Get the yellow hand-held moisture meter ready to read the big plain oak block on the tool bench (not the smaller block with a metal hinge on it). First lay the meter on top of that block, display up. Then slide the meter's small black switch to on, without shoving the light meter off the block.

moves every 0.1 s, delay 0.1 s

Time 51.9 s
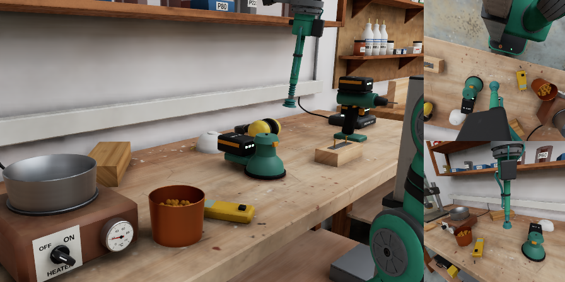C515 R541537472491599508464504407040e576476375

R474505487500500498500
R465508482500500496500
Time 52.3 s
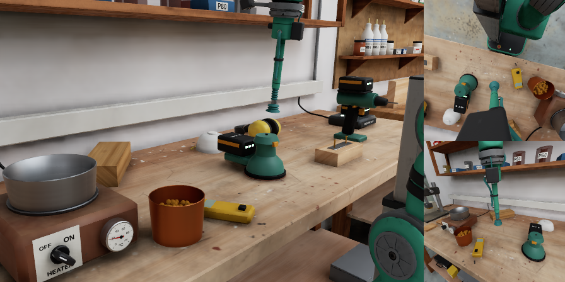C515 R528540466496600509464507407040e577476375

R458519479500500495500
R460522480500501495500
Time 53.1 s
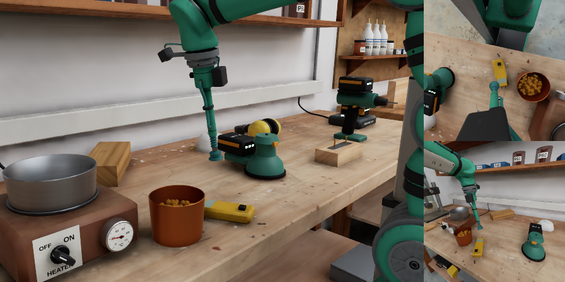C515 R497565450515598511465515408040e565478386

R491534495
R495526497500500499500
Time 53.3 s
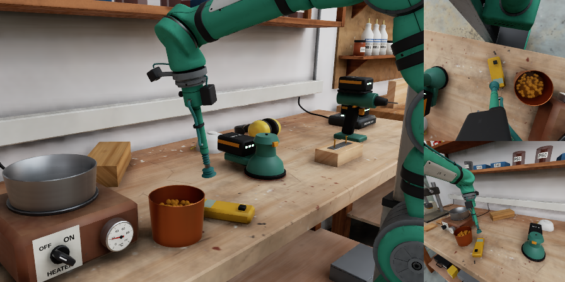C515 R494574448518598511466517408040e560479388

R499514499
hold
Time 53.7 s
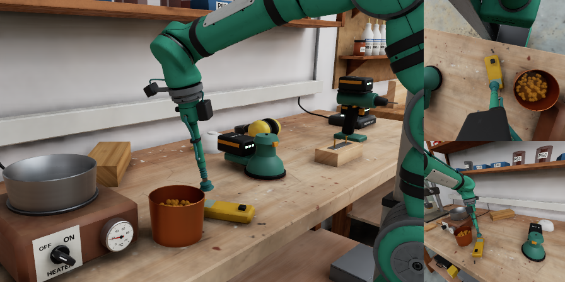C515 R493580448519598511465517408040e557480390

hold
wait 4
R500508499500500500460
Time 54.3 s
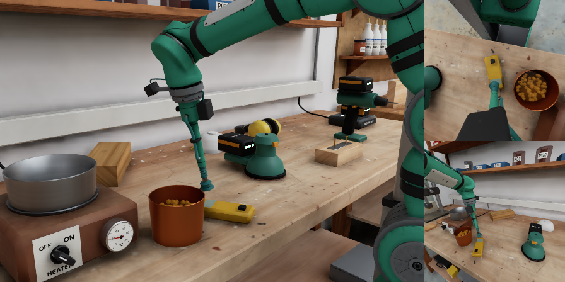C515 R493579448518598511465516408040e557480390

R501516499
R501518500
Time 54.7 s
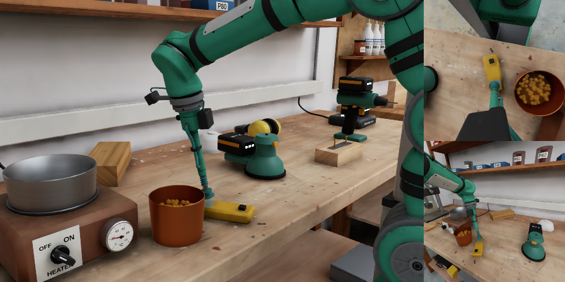C515 R493585448519598510465516408000e556481390

R503511501
R503506501
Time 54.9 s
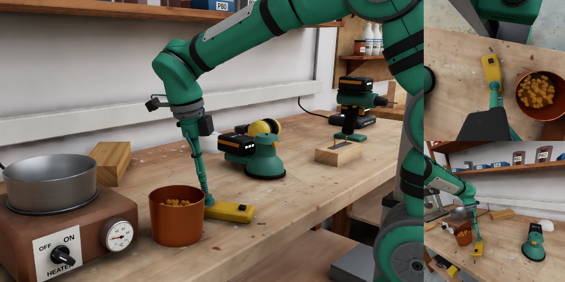C515 R494588448519598510466516408000e556481391

hold
hold
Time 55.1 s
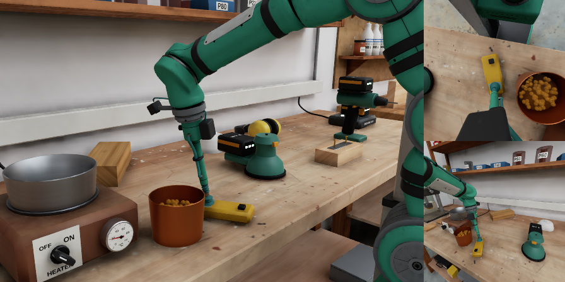C515 R494590448518598510465516408000e556481391

R500501500
R499499500
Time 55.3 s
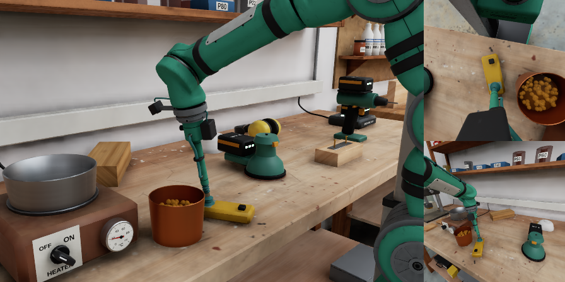C515 R495590448517598510465516408000e556481391

R497491502
R493480505
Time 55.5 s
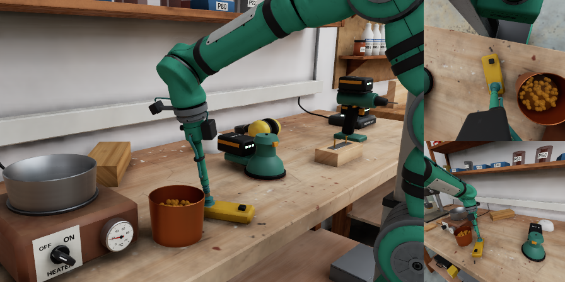C515 R495590448517598510465516408000e556481391

R484471511501497500500
R475469517500494499500
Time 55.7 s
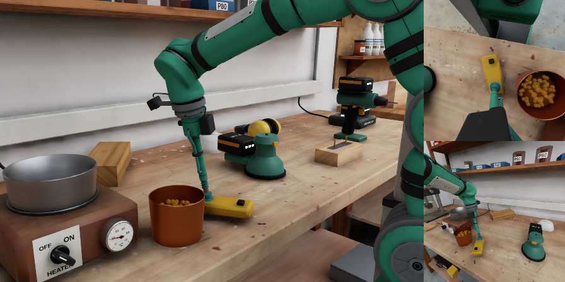C515 R493586449518598511465516408000e556481391

R472475519500489499500
R473484517500485499500
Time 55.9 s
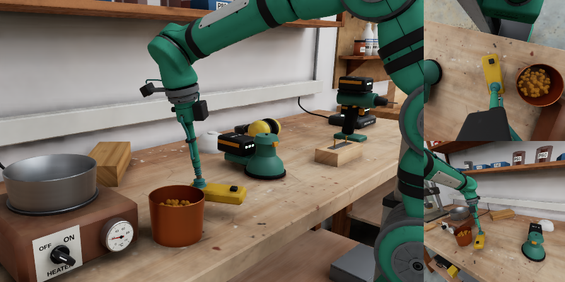C515 R488579453517598511470516406000e553481393

R478488514501482500500
R481491513501482500500
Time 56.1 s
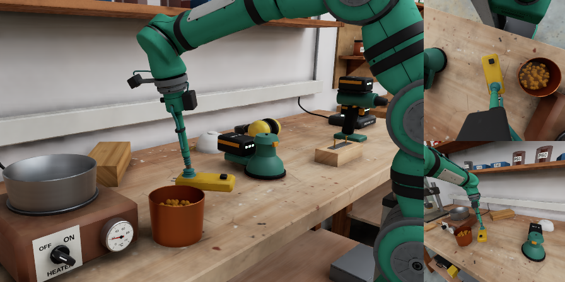C515 R482575456516598513480516403000e549482395

R482492512501482500500
R481493512501482500500
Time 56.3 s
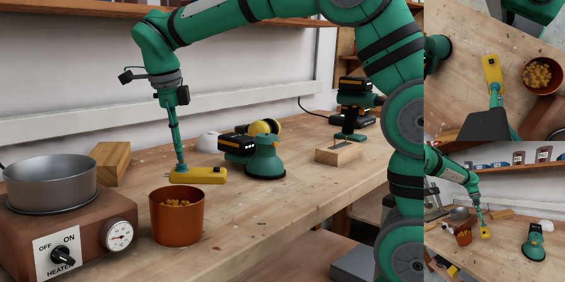C515 R478573459514598515494516401000e547483396

R482494512501482500500
R482494512500482499500
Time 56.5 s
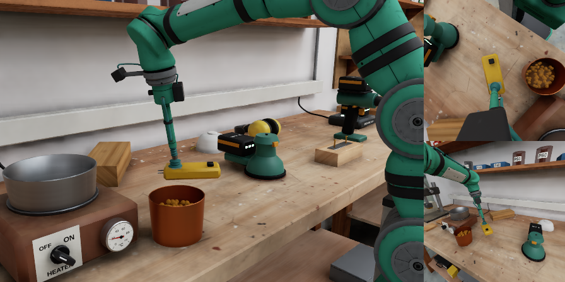C515 R474572462512598517508517402000e545483397

R482495512500482499500
R482495512501482500500
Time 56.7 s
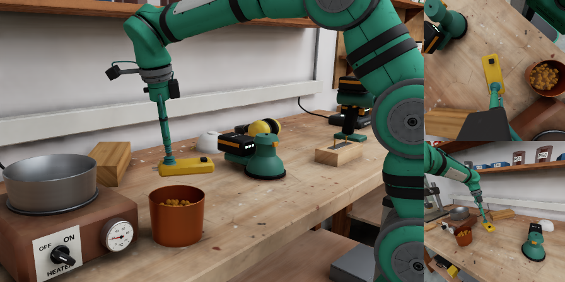C515 R471571464510598519521516404000e543484399

R482495512501482500500
R482495513501482500500
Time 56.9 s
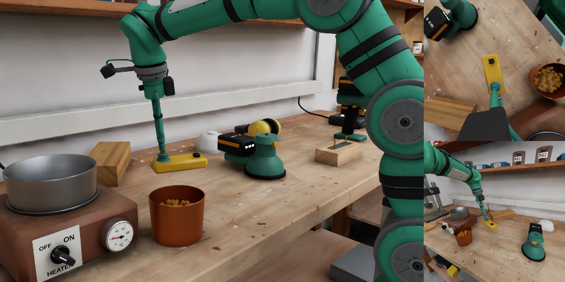C515 R467570467507598520535516408000e541485400

R482496513501483500500
R482496512501483500500
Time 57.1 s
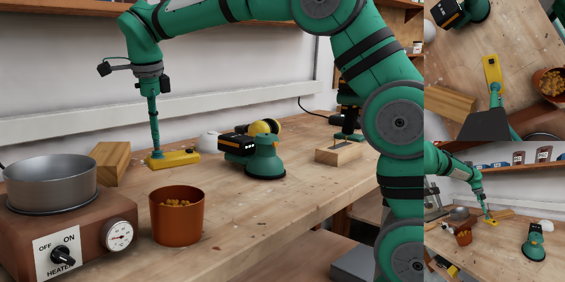C515 R463569470504598521547516413000e539486402

R481497512501482500500
R481497513501482500500
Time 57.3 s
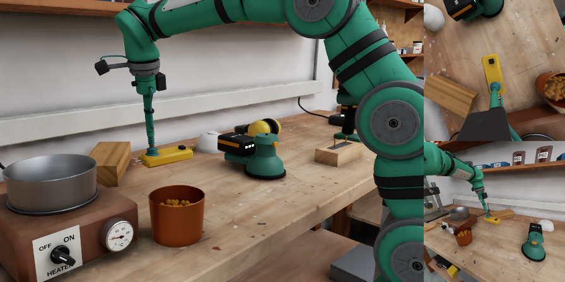C515 R459568473502598521558516420000e537487403

R481497513500482500500
R481497512500482501500
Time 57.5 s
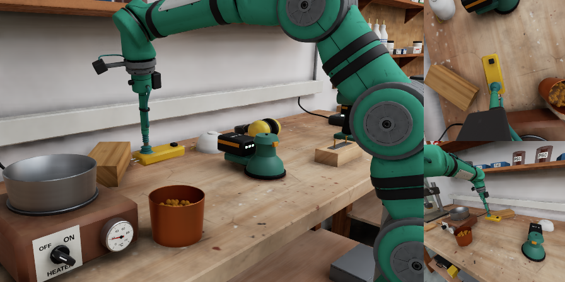C515 R455567475499598521569516429000e535489405

R482498512501482501500
R482497512501482500500
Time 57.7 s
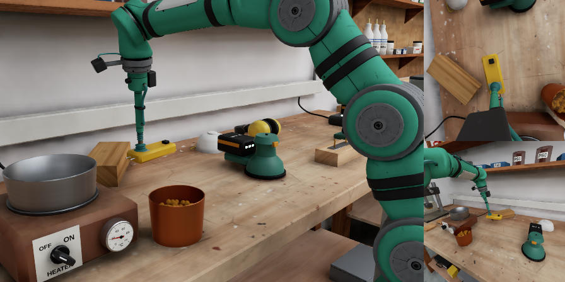C515 R451567478496598520578516439000e533490408

R481498513501482500500
R481499513501482500500
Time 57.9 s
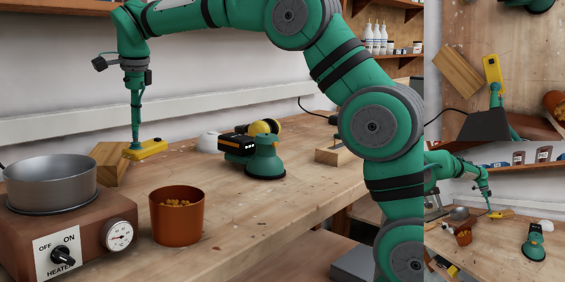C515 R447566481493598519585516451000e530492410

R481498512501482501500
R481499512501482501500
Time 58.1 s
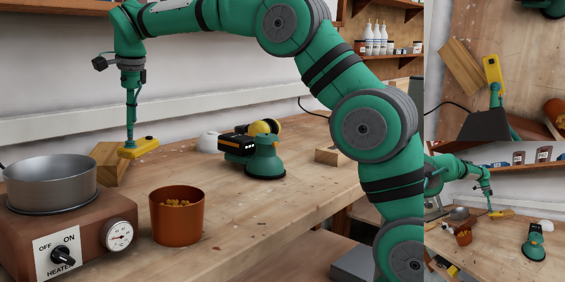C515 R443566484490598518592516463000e528495413

R480500514501482500500
R478500515501483500500
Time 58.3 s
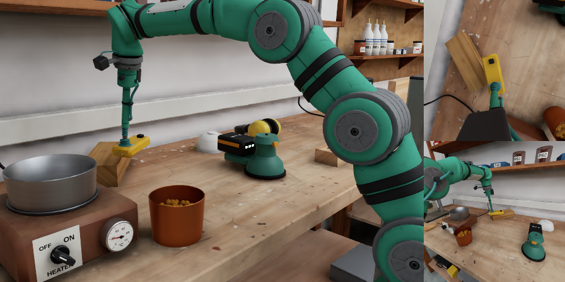C515 R439566486488598517596516476000e525497416

R477502516501486501500
R476503516501490501500
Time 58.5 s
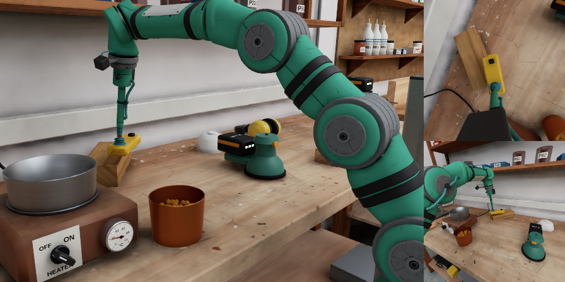C515 R434566489486598515598515489000e521502420

R477505515501492501500
R481508512501495501500
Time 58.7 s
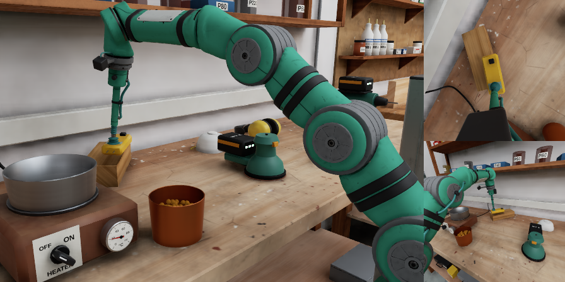C515 R429567493485598514599516497000e516509424

R486508510501498501500
R492504505
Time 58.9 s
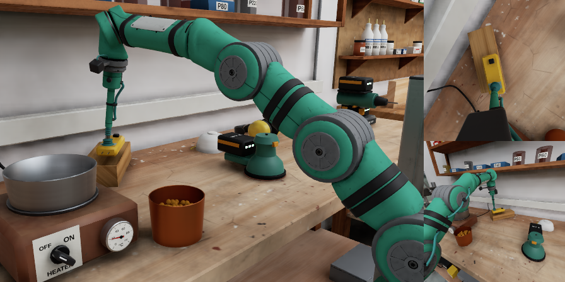C515 R425569496484598513599516501000e512515428

R497501502
hold
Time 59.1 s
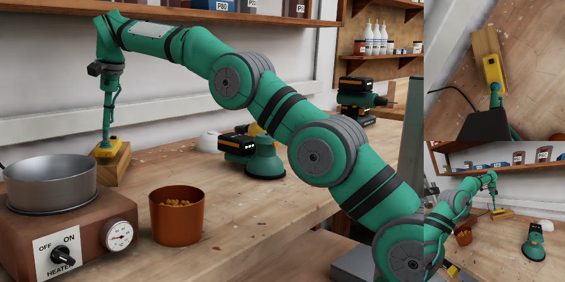C515 R424571497484598513599516502000e510519429

hold
hold
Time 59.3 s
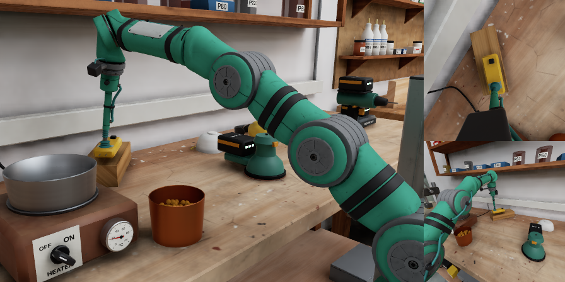C515 R424570497483598513599517502000e510518429

hold
R498499501
R497499501
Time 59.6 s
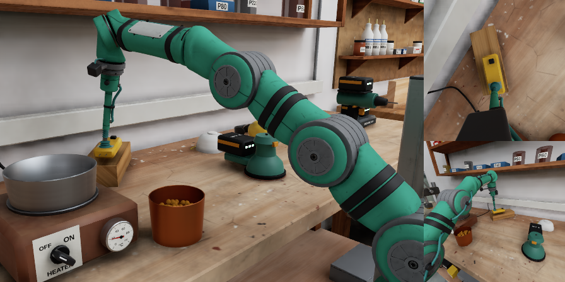C515 R424570497483598513599517502000e510518429

hold
hold
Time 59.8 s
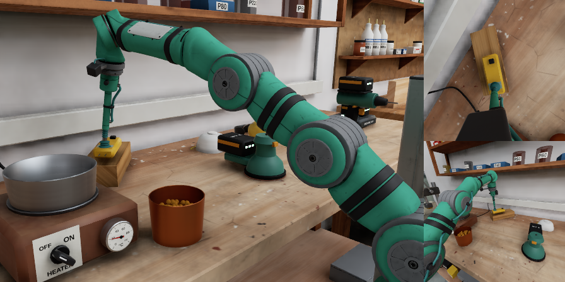C515 R423570497483598513599517502000e509519430

R499500500
hold
R499503500
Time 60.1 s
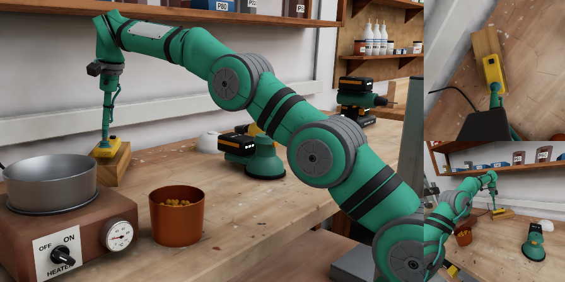C515 R423570497483598513599517502000e509519430

R499507500
R499509500
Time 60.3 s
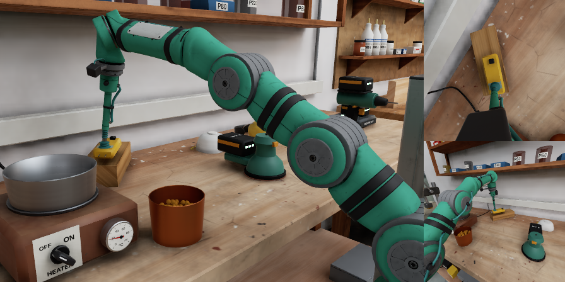C515 R423571497483598513599516502000e509519430

R499509501501500501530
R499507501500500500500
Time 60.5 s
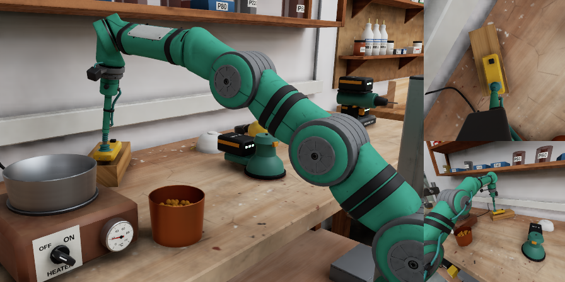C515 R423573497483598513599516502000e510518429

hold
hold
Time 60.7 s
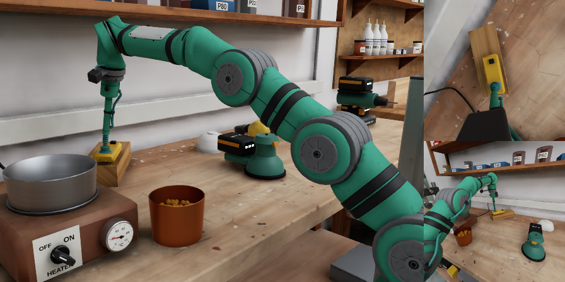C515 R423574497483598513599517502000e510518429

hold
R500500499
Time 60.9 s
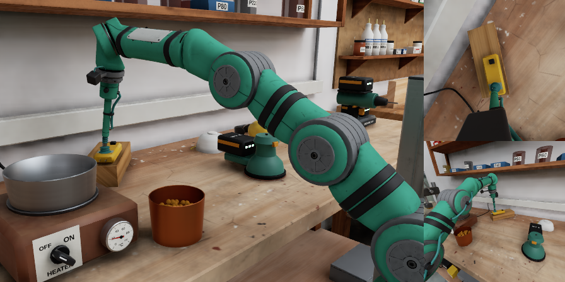C515 R423575497484598513599516502040e510518429

hold
hold
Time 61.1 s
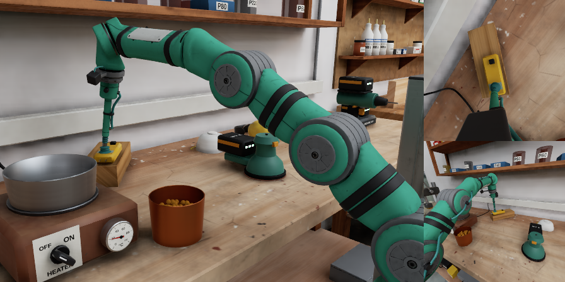C515 R423575497483598513599516502040e510518429

R500493501501501503500
R500485504503502506500
